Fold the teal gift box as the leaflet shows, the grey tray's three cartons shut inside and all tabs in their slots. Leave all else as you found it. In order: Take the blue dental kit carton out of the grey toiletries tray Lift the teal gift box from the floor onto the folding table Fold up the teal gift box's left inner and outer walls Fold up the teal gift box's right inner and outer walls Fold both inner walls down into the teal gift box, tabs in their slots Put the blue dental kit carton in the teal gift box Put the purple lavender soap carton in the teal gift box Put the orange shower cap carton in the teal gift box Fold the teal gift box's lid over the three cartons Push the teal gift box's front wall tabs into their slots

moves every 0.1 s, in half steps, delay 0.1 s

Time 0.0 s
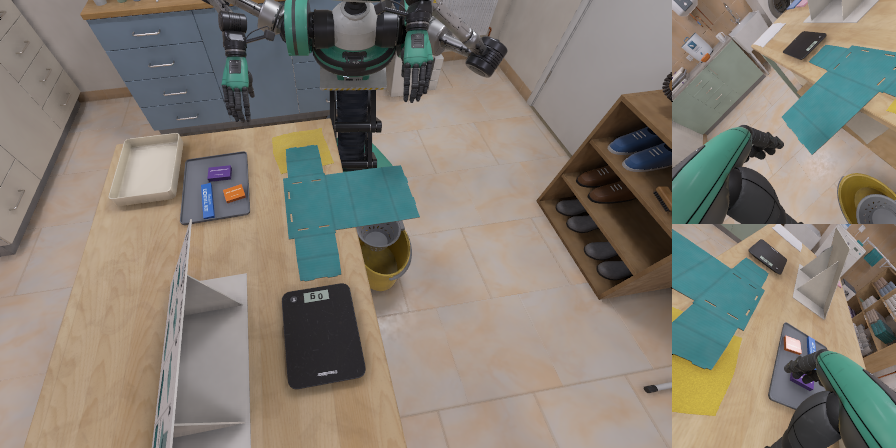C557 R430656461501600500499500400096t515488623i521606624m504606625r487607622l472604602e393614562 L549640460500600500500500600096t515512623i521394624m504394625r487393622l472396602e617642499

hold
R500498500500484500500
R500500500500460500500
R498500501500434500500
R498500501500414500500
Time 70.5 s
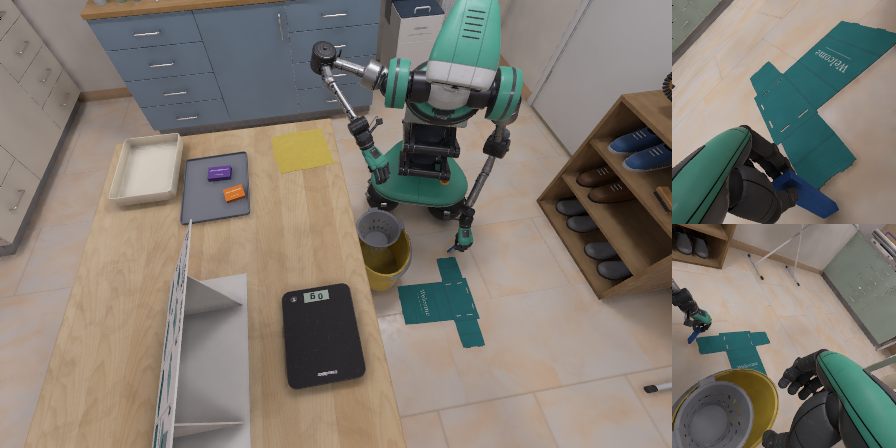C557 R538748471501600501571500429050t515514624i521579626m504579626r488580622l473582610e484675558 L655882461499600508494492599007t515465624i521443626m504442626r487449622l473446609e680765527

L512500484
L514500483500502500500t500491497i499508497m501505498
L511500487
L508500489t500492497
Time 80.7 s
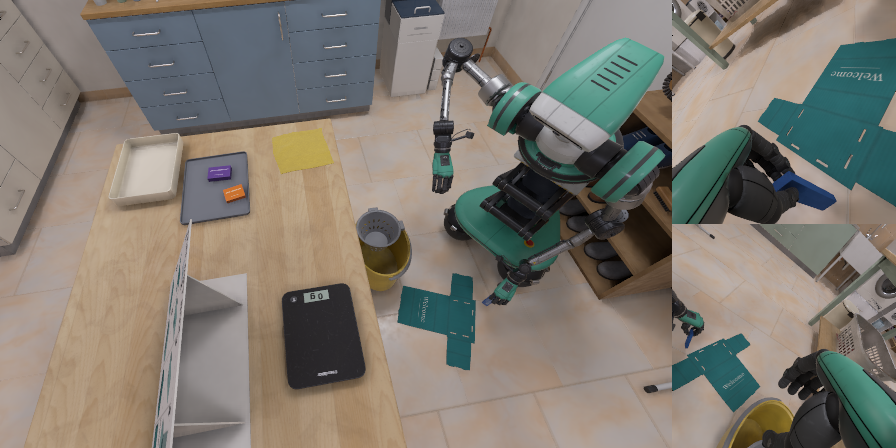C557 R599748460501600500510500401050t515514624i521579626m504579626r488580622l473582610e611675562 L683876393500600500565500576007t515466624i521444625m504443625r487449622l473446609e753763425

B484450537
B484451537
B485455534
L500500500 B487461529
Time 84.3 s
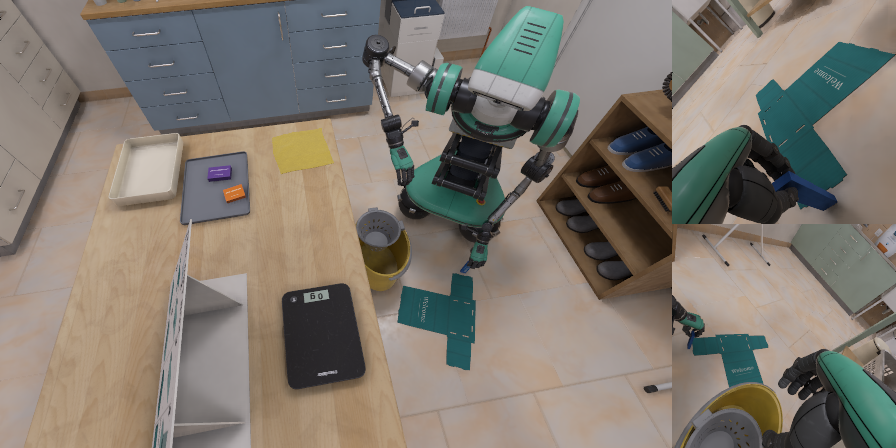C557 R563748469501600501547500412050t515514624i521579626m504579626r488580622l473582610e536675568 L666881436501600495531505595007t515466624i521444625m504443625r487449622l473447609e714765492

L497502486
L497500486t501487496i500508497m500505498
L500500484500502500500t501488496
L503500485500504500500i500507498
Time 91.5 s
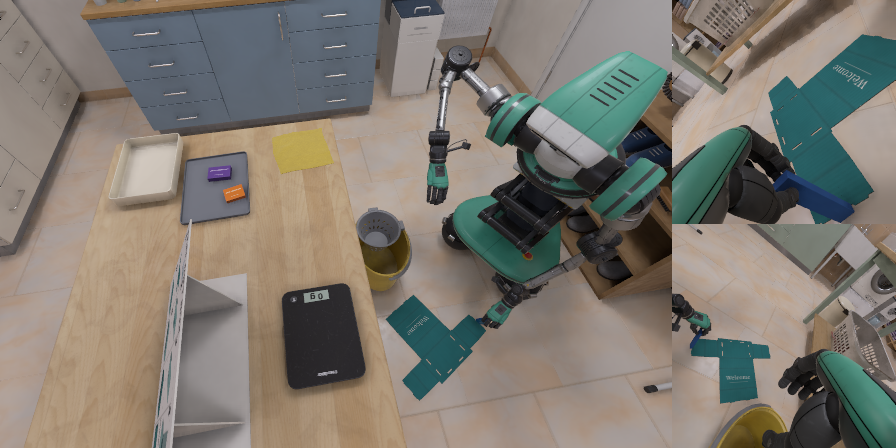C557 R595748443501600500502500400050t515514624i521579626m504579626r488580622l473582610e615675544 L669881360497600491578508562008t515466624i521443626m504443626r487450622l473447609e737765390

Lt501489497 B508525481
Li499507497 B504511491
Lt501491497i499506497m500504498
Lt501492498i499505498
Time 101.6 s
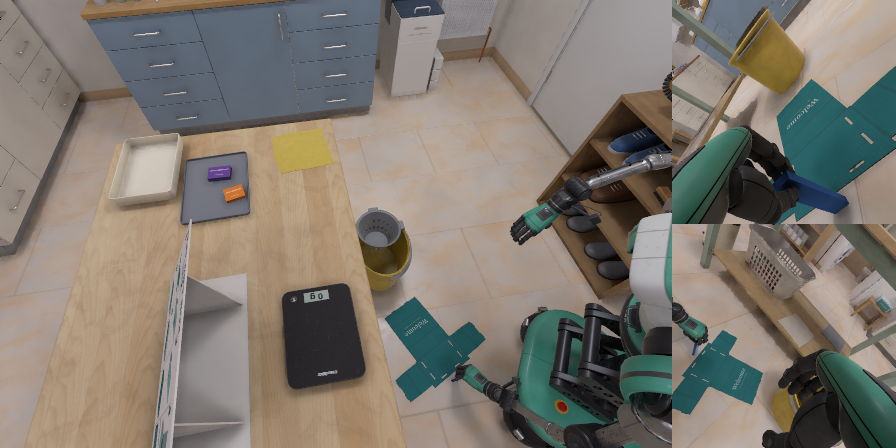C557 R666748396501600499411500454050t515514624i521579626m504579626r488580622l473582610e765675421 L631881303473596508553521418008t515466624i521443626m504443626r487450622l473447609e669764243

Lt501483495i499510497
L500500500t501486496i499509497
L498500501t501488496i500508497
L497502504t500490497i500507498m501504499
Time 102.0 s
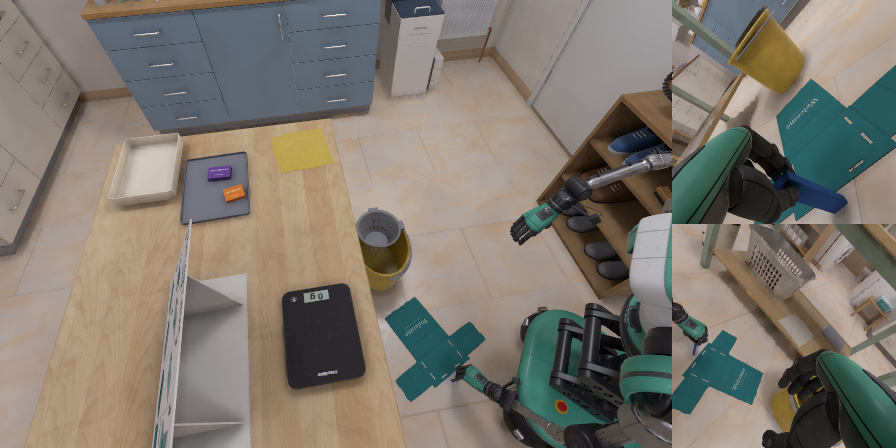C557 R666748396501600499411500454050t515514624i521579626m504579626r488580622l473582610e765675421 L631881304473596508553521418007t515465624i521443626m504443626r487450622l473447609e669764244

L497502504t500492498i500505498m501503499
L497502504t500493498
Lt500494498
Li500504499m500503499
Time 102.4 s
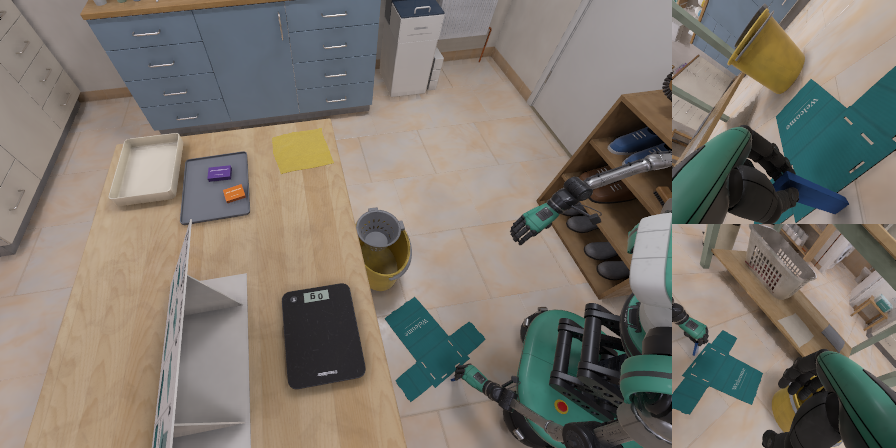C557 R666748396501600499411500454050t515514624i521579626m504579626r488580622l473582610e765675421 L630881304473596508553521418008t515466624i521443626m504443626r487450622l473447609e668765245

L500500500t500492498
Lt501490497i500506498
Lt501489497m500504498 B501500500
Lt501490497i499506498 B506497500
Lt501491497 B514493500
B523488500
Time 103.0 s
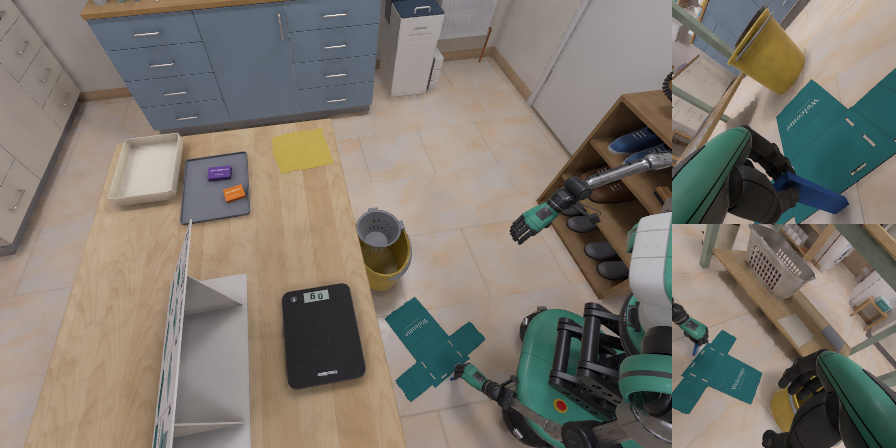C557 R664747398500600500411500454050t515514624i521579626m504579626r488580622l473582610e763675423 L628881307473596508553521418008t515466624i521443626m504443626r487450622l473447609e666765247

B529485500
Lt501489497i500507498 B533482500
Lt501487496i500508497m500506497 B534482500
Li500509497 B533483500
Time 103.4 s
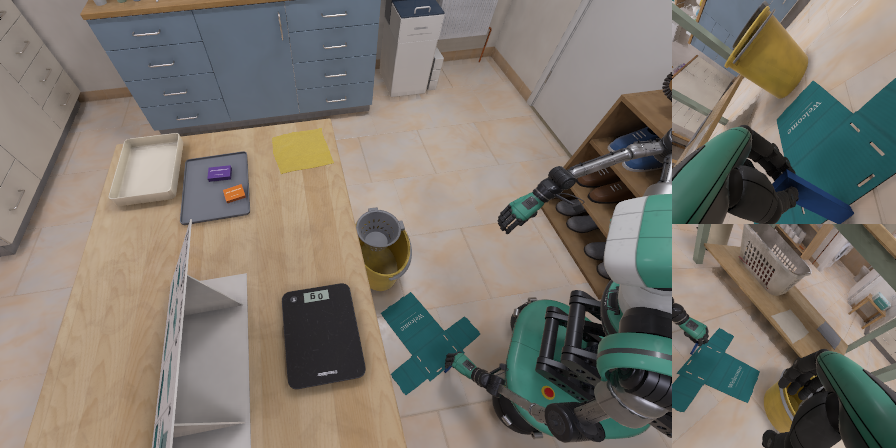C557 R654748412500600499411500454050t515514624i521579626m504579626r488580622l473582610e755675436 L619881321474596507553521418008t515465624i521443626m504442626r487450622l473447609e658765260

B530485500
B524487500
B516491500
hold
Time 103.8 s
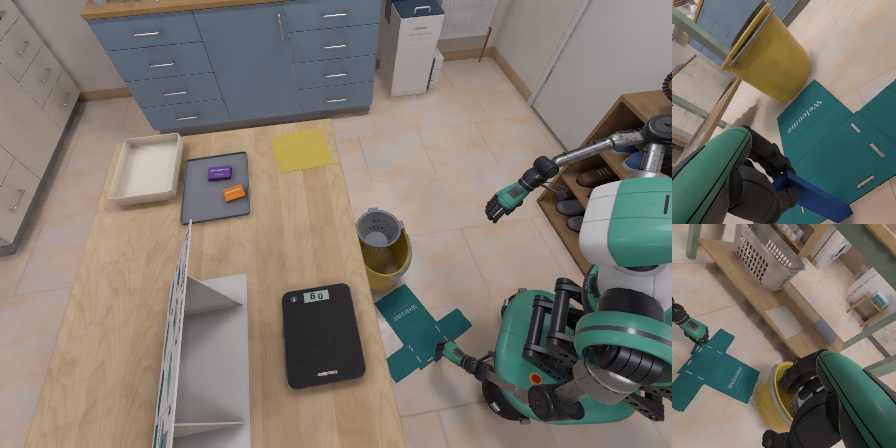C557 R649748421501600499411500454050t515514624i521579626m504579626r488580622l473582610e748675445 L613881329474596507553521418008t514465624i522443626m504442626r487450622l473447609e651765269

hold
hold
R493508492503492501500 Lt502488496i499508497
R488522486507482501500
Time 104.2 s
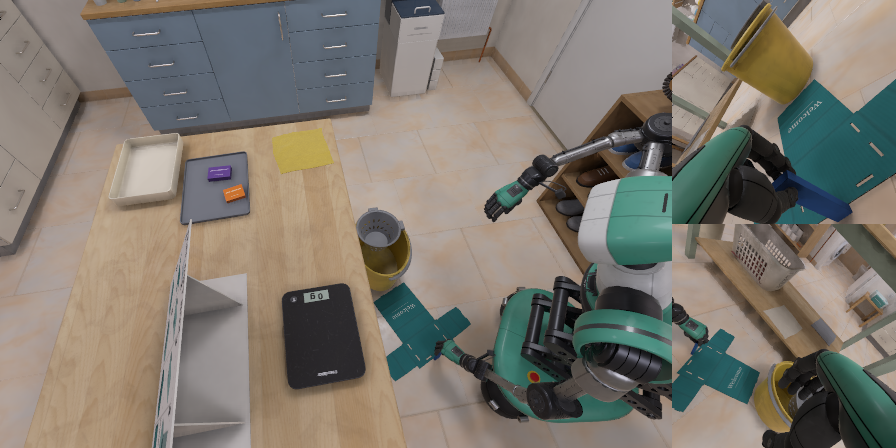C557 R648748420500600500412500453050t515514624i521579626m504579626r488580622l473582610e747676447 L613881329474596508553521418008t515465624i522443626m504442626r487450622l473447609e651765270

R483530477512474500500
R481532474513468502500
R480536472513466502500 Lt503487496
R480538472514466501500 Li499509497m501507497
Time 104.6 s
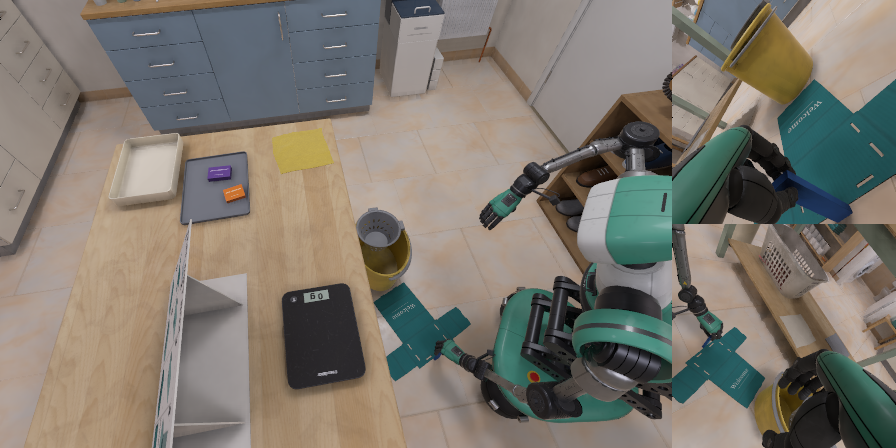C557 R644756415499600508425505435050t515514624i521579626m504579626r488580622l473582610e741693452 L613881329474596507553521418008t515465624i521443626m504442626r487450622l473447609e651765270

R479538470514466501500
R478536469514466501500 Lt502487496
R477538467513466502500
R477538467513466502500
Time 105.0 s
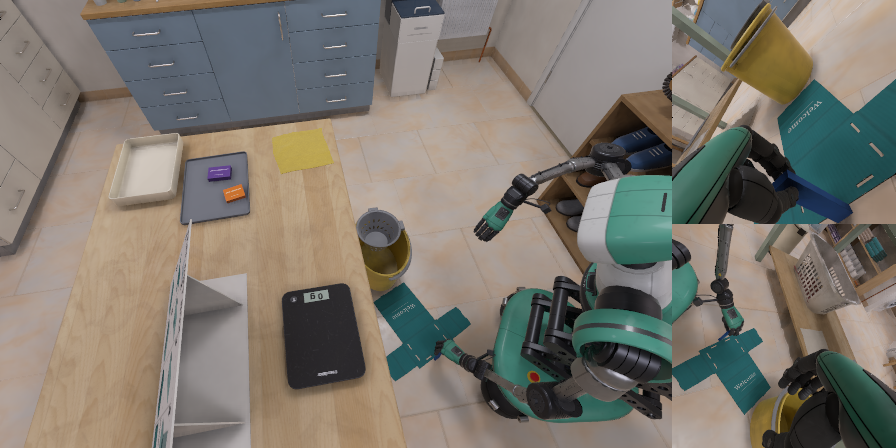C557 R639764409495598518443511418050t515514624i521579626m504579626r488580622l473582610e731715452 L613881329474596507553521418008t515465624i521443626m505443626r487450622l473447609e651765270

R478538469514466501500
R478536469515466503500
R478536469513466502500
R479536470513466502500
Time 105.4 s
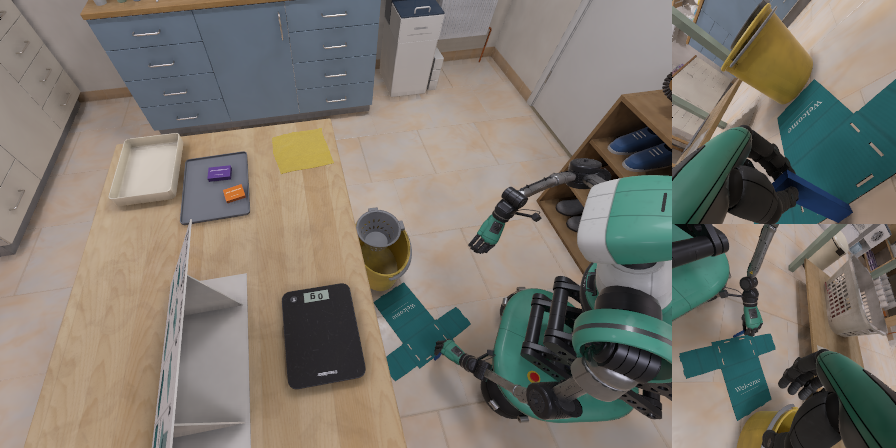C557 R633773402487596526468521407050t515514624i521579626m504579626r488580622l473582610e720728449 L613881329474596507553521418008t515465624i521443626m505443626r487450622l473447609e651765270

R479540470514466501500
R476546470514466501500 L498500501503502501500
R475554468513466502500
R474560466513466502500 L496500502504502503500
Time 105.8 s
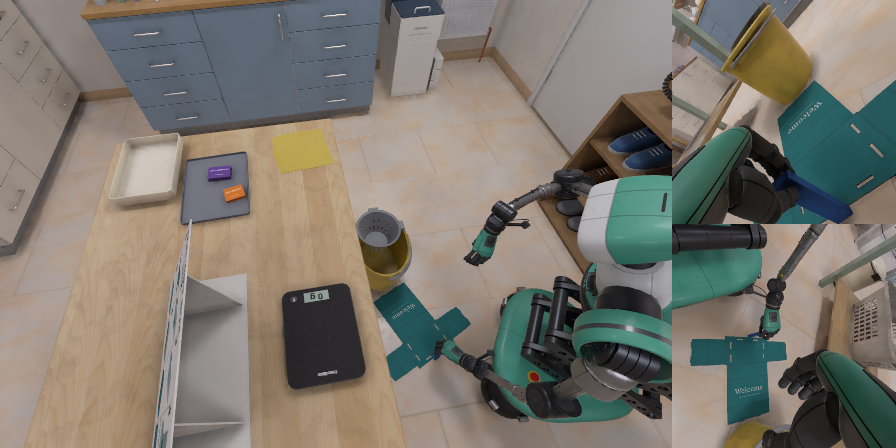C557 R629782396480593531489529405050t515514624i521579626m504579626r488580622l473582610e710736444 L613881329473596509552522418008t515465624i521443626m505443626r487450622l473447609e650765270

R474564464513466502500 L499500503504502503500t502488497
R474564462513466502500 L496498502506504503500
R477564462513466502500 L496498502
R475562463514466504500 L496500502505502502500t502489497i500508497m500506497
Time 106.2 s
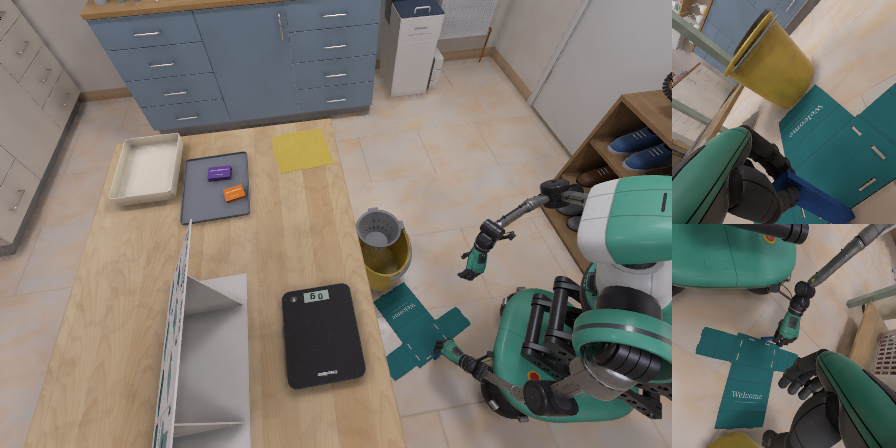C557 R622798387470589534515540410050t515514624i521579626m504579626r488580622l473582610e701743438 L612881330472595513550526417008t515466624i521443626m505443626r487450622l473447609e649765271

R475562463514466504500 L499500503506502503500t502490497i500507498m500505498
R475564463514466501500 L496498502505504504500t502491497i499506498
R474564466514466501500 L497500504504504503500t501492498i499506498m500504498
R475562468513466502500 L497500504505502502500t501493498i499506498
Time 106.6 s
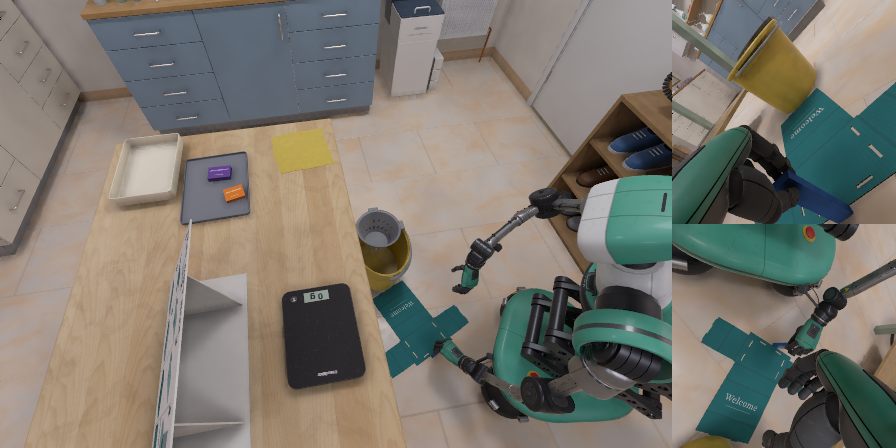C557 R617810381461585535534548419050t515514624i521579626m504579626r488580622l473582610e691747430 L612881330470594516548529417008t515466624i521443626m504443626r487450622l473447609e647765273

R482554471510472501500 L498498501505502502500
R485542476507478501500 L498500501
R491522487504486503500
R497506495
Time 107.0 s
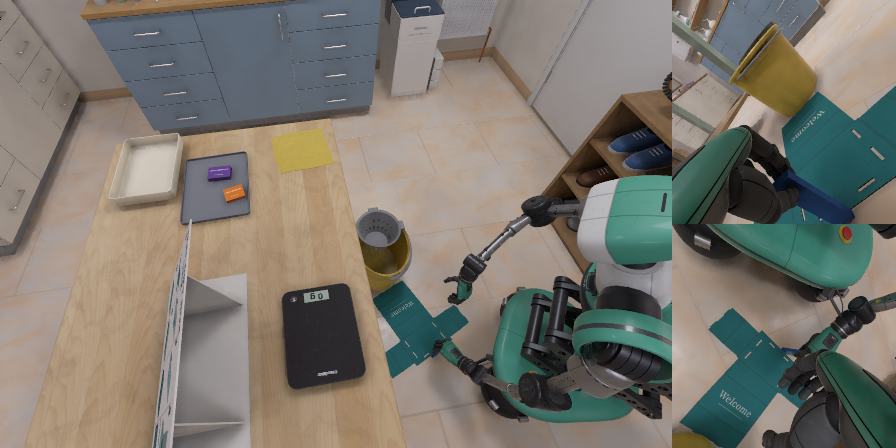C557 R613819376455583533547553429050t515514624i521579626m504579626r488580622l473582610e686749424 L611881331470594519547531417008t515466624i521443626m504443626r487450622l473447609e647765275

R503500501500500500500 L499498498501500502500t502491498m500505498
hold
hold
L501500502
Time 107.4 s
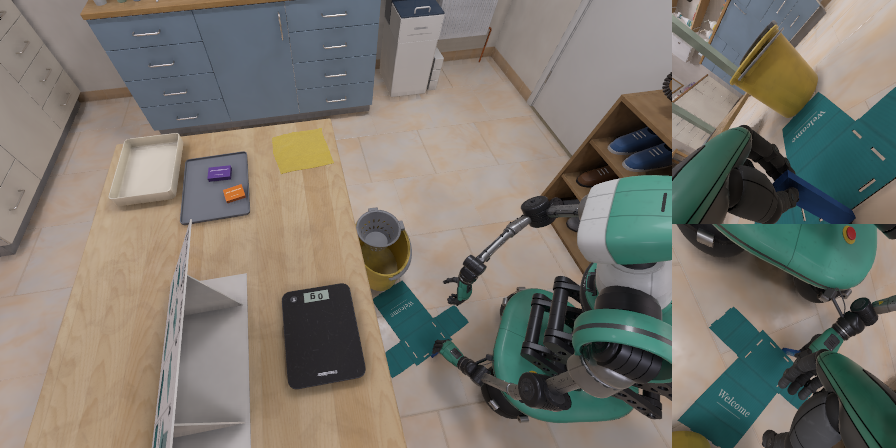C557 R613819376455583533547553429050t515514624i521579626m504579626r488580622l473582610e686749424 L611881331469593519546532417008t515466624i521443626m504442626r487450622l473447609e647765275

Lt502493498
Lt501494499i500505498
L497500504
L495500507t501495499
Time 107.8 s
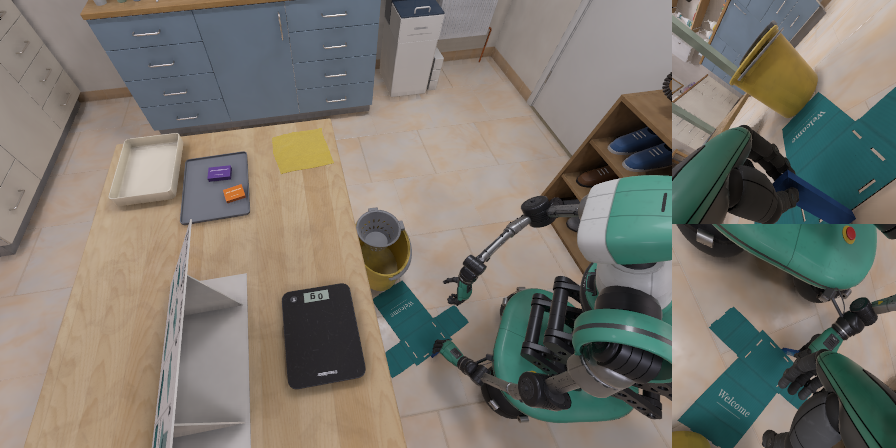C557 R613819376455583533547553429050t515514624i521579626m504579626r488580622l473582610e686749424 L611881331469593519546532417009t515466625i521443626m504442626r487450622l473447609e647765276

L494500510m500504498
L494500510
L493500508
L496500505
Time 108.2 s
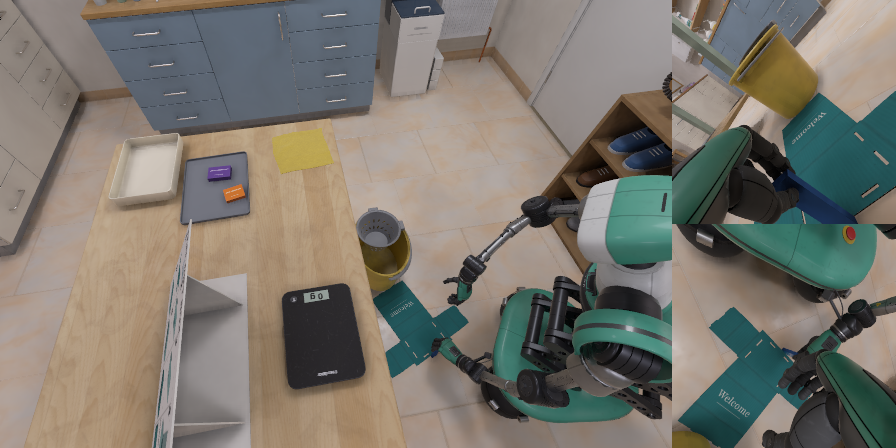C557 R613819376455583533547553429050t515514624i521579626m504579626r488580622l473582610e686749424 L610881333469593519546532417009t515466625i521442626m504442626r487450622l473447609e646765278

L499498503
Lt502494498m500505497
Lt502493498
hold
Lt502489497i500507497m501506497
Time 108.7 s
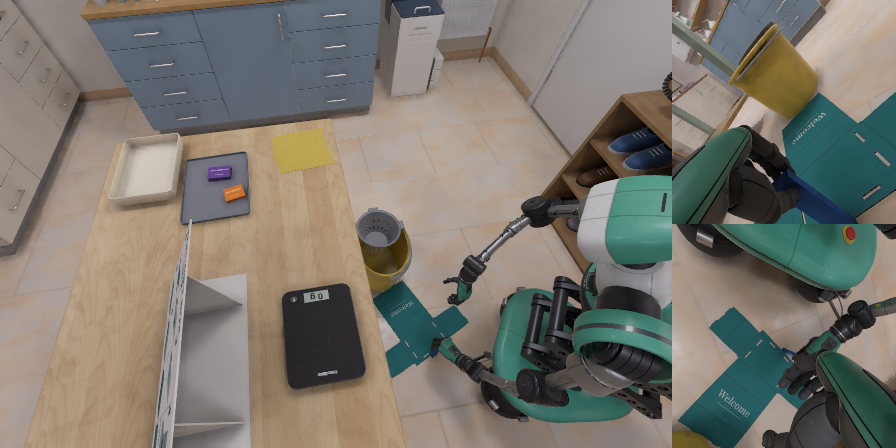C557 R613819376455583533547553429050t515514624i521579626m504579626r488580622l473582610e686749424 L610881333469593519546532417009t515467624i521442626m503442626r487450622l473447609e646765278

Lt502487496i500509497m501507497
L499498503t503486496
Lt503485496i499510497m500508497
hold
Lt502487496
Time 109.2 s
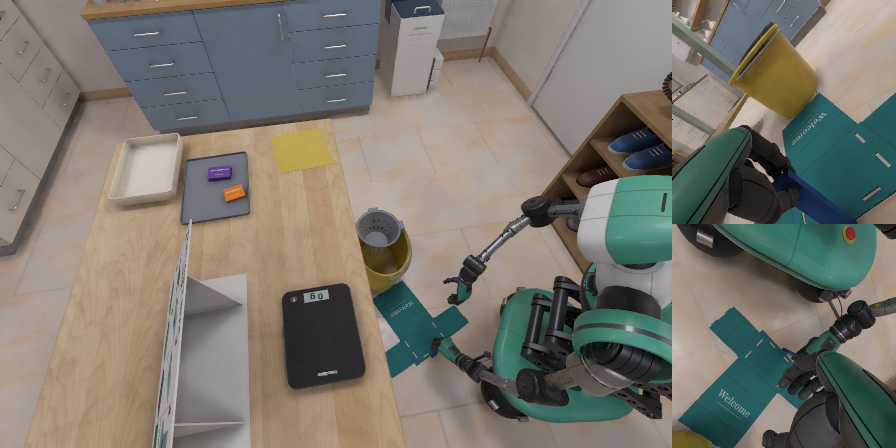C557 R613819376455583533547553429050t515514624i521579626m504579626r488580622l473582610e686749424 L609881334469593519546532417009t515466624i521443626m504442626r487450622l473447609e646765278

Lt502489497i499508497m501507497
L500498500t502492498i499507498m501506497
L500494500t502493498i499506498
L499488498t502494498i500505498m500505497
L499478498503500501500
L502470499505500502500
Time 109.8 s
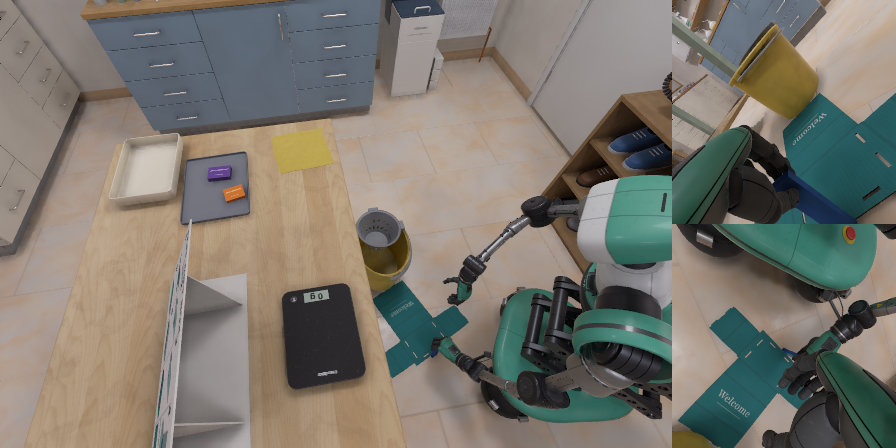C557 R613819376455583533547553429050t515514624i521579626m504579626r488580622l473582610e686749424 L609880333469593519546532417010t515467624i521443626m504443626r487450622l473447609e646764273

L504462498506500503500t502489497i499507498m500506497
L501454497505500504500t501483495i499508497
L500448496505500504500t501482494i499509496
L501446497506500503500t501483495i500509497
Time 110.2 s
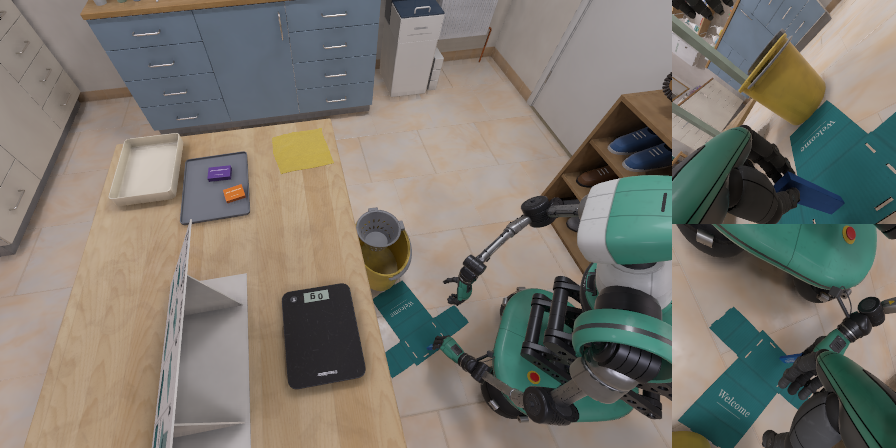C557 R613819376455583533547553429050t515514624i521579626m504579626r488580622l473582610e686749424 L609869333467592522546536419007t516466624i520443625m504444625r487450622l473447609e647761261

L501450497506500503500t501486496i500509497
L500458500506500503500
L500476500t500488496i499508497
Lt500490497i499507498m501504499
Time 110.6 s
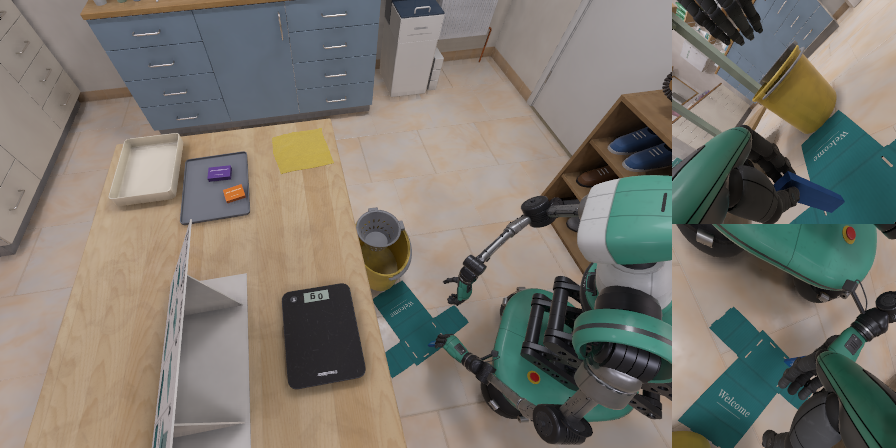C557 R613819376455583533547553429050t515514624i521579626m504579626r488580622l473582610e686749424 L609861333465590525545540420007t516466624i521443626m504444625r487450622l473447609e648758253

L500498500t500491498i500506498m501503499
Lt499492498
Lt499493498i500505498
Lt499494498i499504499m500502499
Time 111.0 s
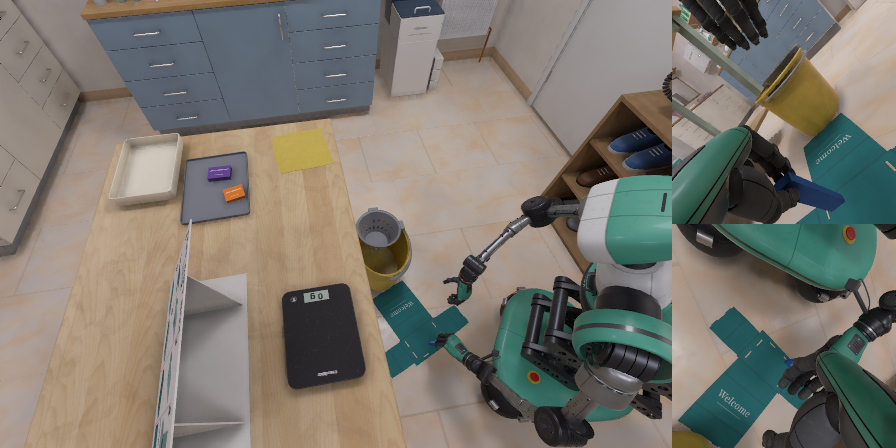C557 R613819376455583533547553429050t515514624i521579626m504579626r488580622l473582610e686749424 L609861333465590526545540420008t515467625i521444626m504444625r487450622l473447609e648758253

Lt500495498i499503499
L502500499
L501502497i500503499
Lt500490498i500504499
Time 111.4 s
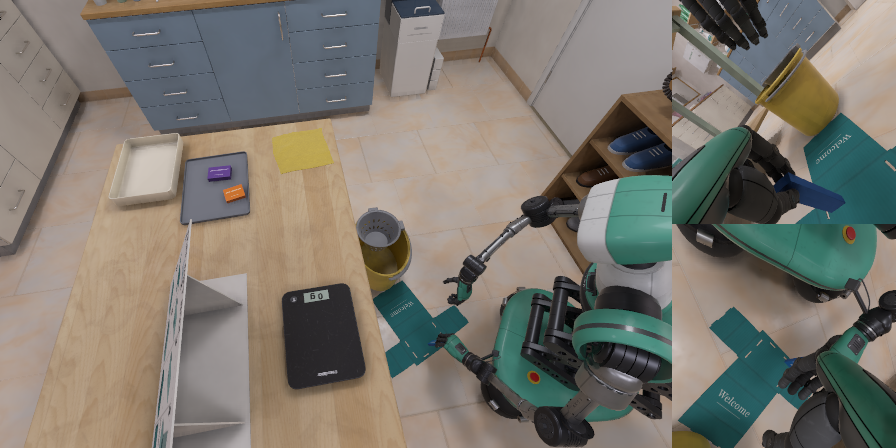C557 R613819376455583533547553429050t515514624i521579626m504579626r488580622l473582610e686749424 L609861333465590526545540420009t515468624i520444626m504444625r487450622l473447609e648758253

Lt501487497i500506498m500503499
Lt501486496
Lt500489497
Lt500493498i500505498 B501501496
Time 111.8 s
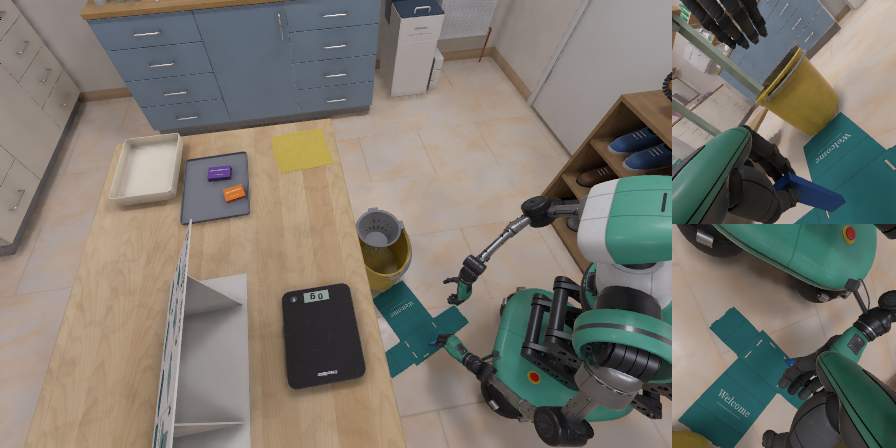C557 R613819376455583533547553429050t515514624i521579626m504579626r488580622l473582610e686749424 L609861333465590526545540420008t515466624i521443626m504443626r487450622l473447609e648758253

Lt500495498i500504498 B503504483
Lt500495499i500503499m500503499 B506509466
Lt500495499 B508513451
Lt500490498i500504499 B510516440
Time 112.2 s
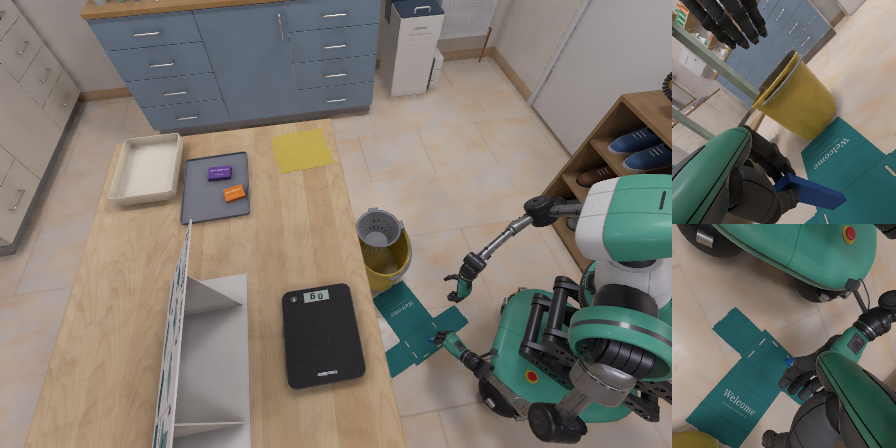C557 R615819383458583537540553425050t515514624i521579626m504579626r488580622l473582610e692749425 L608861341468590529538540416009t515467625i521443626m504444626r487450622l473447609e639758258

Lt500492498 B511517435
Lt500493498 B511517436
Lt500495499i499503499 B510515442
Lt500496499m500502499 B508512453
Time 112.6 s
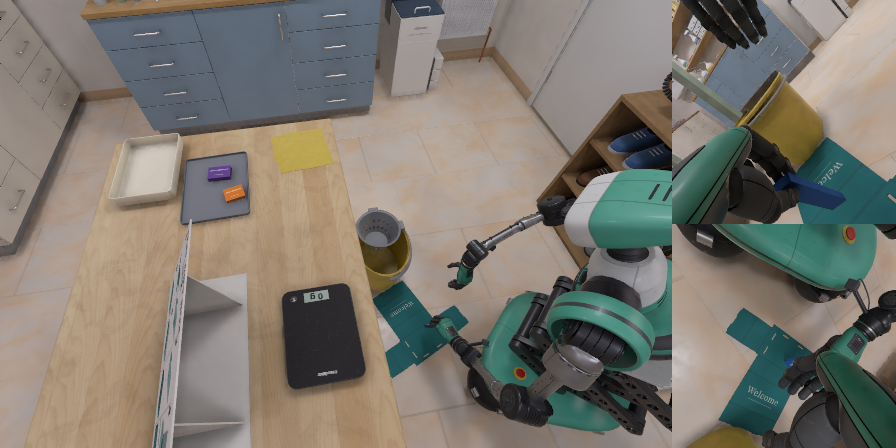C557 R621819396464583543527553420050t515514624i521579626m504579626r488580622l473582610e705749425 L606861355473590534523540411008t515467625i521443626m504444626r487450622l473447609e622758271

Lt500497499i500502499 B505508469
Lt500497499
Lt500497499m500501499
Lt500495498
